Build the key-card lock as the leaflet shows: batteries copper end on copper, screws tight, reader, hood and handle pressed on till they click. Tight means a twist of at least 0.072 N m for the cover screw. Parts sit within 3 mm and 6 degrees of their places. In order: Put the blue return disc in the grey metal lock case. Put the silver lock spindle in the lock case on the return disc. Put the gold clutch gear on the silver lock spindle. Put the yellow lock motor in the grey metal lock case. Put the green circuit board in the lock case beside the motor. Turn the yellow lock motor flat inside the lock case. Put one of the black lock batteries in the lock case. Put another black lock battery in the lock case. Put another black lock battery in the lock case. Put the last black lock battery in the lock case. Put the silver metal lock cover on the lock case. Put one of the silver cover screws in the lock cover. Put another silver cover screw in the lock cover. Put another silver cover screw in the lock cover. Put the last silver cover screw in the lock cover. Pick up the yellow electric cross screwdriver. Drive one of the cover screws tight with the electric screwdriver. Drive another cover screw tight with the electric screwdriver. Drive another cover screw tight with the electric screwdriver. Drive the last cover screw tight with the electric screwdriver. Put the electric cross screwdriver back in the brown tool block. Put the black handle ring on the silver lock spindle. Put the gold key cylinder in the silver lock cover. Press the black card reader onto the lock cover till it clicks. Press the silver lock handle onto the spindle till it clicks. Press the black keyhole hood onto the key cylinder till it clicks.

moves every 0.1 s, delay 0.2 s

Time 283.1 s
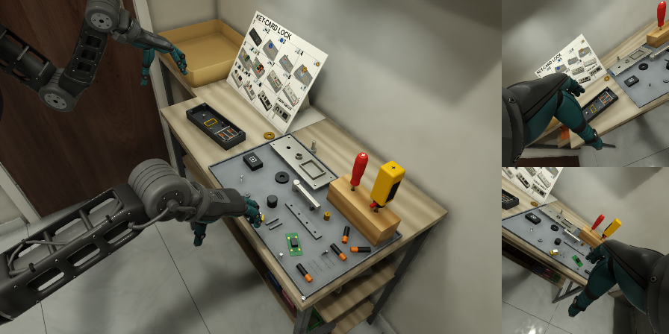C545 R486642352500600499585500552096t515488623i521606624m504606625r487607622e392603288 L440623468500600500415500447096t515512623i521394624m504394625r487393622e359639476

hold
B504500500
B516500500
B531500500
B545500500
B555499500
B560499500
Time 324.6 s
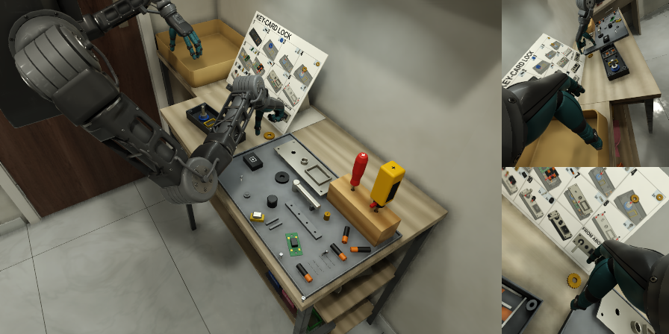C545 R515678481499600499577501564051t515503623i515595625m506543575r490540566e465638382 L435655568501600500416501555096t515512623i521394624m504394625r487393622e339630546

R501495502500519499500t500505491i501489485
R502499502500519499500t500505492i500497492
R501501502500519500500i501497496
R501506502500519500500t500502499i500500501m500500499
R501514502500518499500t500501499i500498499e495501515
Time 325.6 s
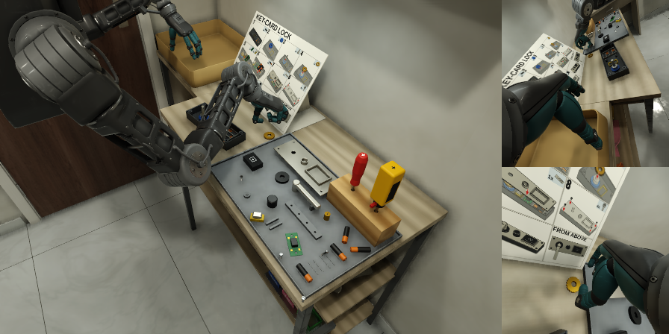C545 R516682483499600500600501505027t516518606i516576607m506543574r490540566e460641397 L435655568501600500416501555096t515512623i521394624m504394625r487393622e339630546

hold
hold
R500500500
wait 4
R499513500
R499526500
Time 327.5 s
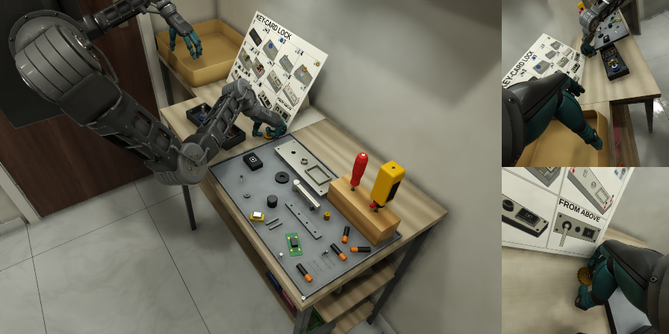C545 R516695483499600499600501501021t517521606i517572607m506543575r490540566e457642398 L435655568501600500416501555096t515512623i521394624m504394625r487393622e339630546

Ri500495500
Rt500501500i500501500
Ri500498499m500500499
Rt500507498i501493497m500500497r500500498
Rt501513496i502487495r500500497
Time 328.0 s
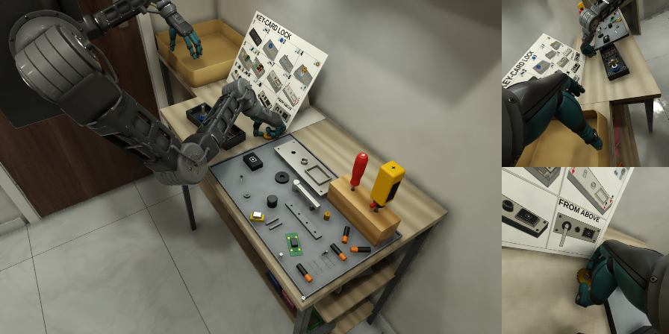C545 R516695483499600499600501501018t517523607i517569607m506543574r490540566e457642398 L435655568501600500416501555096t515512623i521394624m504394625r487393622e339630546

Rt501514495i502485494m500500497r500500497
Ri503485494m500500497r500500497
Rm500500497r500500497
R500500500m500500497r500500497
R500496500t501515494m500500497r500500497
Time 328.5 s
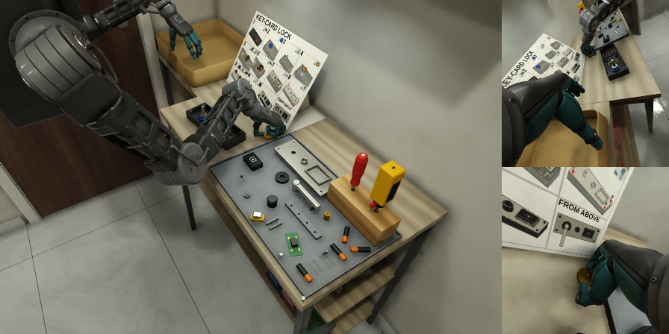C545 R516695483499600499600501501018t517523607i518569608m506544569r490541561e457642398 L435655568501600500416501555096t515512623i521394624m504394625r487393622e339630546

R500490500
R501480500m500500497r500501497
R501473500
R500477500
R500486500m500501498r500501499
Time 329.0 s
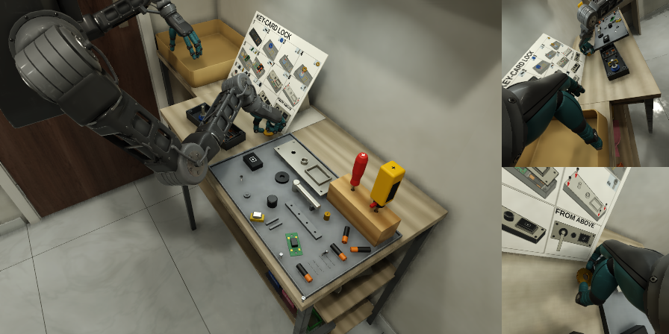C545 R516688483499600500600501501018t517523607i518569608m506544565r490541557e458642398 L435655568501600500416501555096t515512623i521394624m504394625r487393622e339630546

hold
R500498501
hold
hold
hold
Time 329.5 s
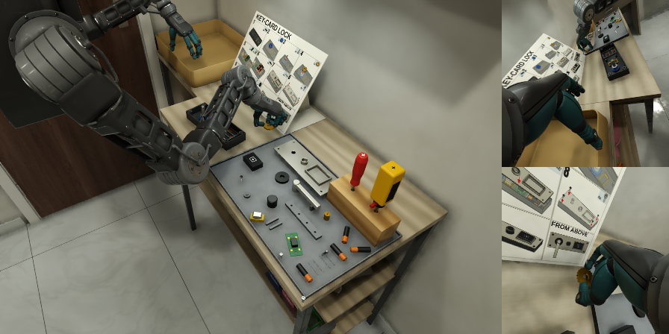C545 R516684483499600500600501501018t517523607i518569608m506545563r490542556e459641398 L435655568501600500416501555096t515512623i521394624m504394625r487393622e339630546

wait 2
R480492508499493500500e500500497
R460485516499487500500
R450484521500484500500
R449487521500483501500
R450489521499483501500
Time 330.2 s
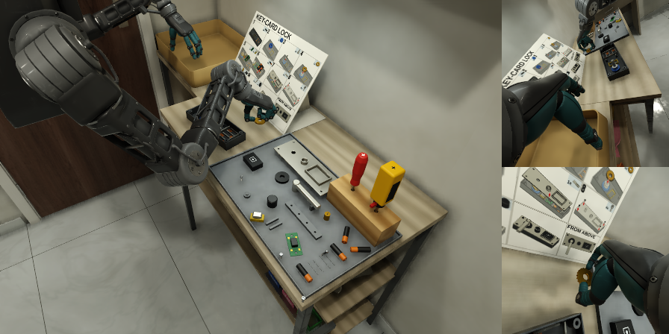C545 R503679489500600499599501516018t517523607i518569608m506545563r490542556e457642397 L435655568501600500416501555096t515512623i521394624m504394625r487393622e339630546

R450492522499483501500
R449495522500483500500e493502507
R448498522500483500500e493502507
R449501521500483501500e492502509
R451503521500484501500
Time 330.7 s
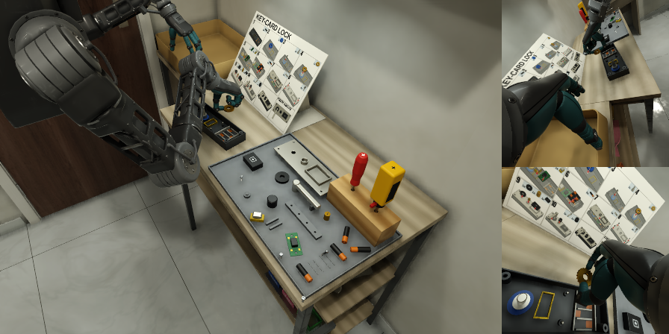C545 R476676500500600498589501546018t517523607i518569608m506545563r490542556e452644400 L435655568501600500416501555096t515512623i521394624m504394625r487393622e339630546

R462504516500487500500
R475503511500492500500t502514495r500501500
R486502506500495501500
R492501503500497501500
R497501501
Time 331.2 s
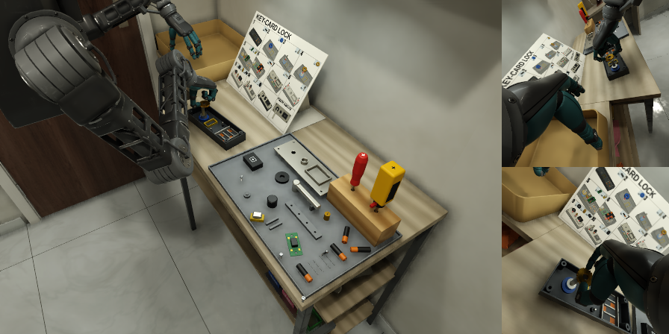C545 R458677508500600497578502563018t517523607i518569608m506545563r490543556e448645404 L435655568501600500416501555096t515512623i521394624m504394625r487393622e339630546

hold
hold
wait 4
R500501500499500499500
R500502500
R500502500499500499500
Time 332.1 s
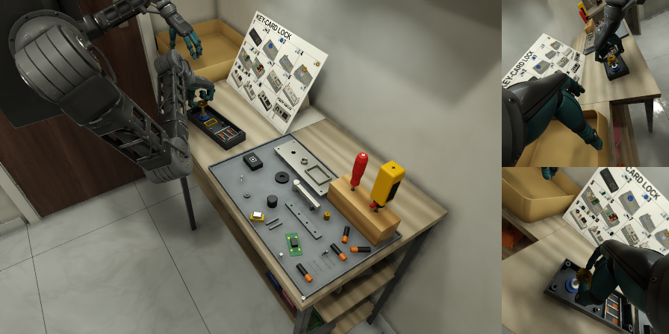C545 R458678508500600497577502564018t518523607i518568608m506545563r490543556e448645404 L435655568501600500416501555096t515512623i521394624m504394625r487393622e339630546

R500503499499500499500
R500506499
R500509500
R500511500
R500511500
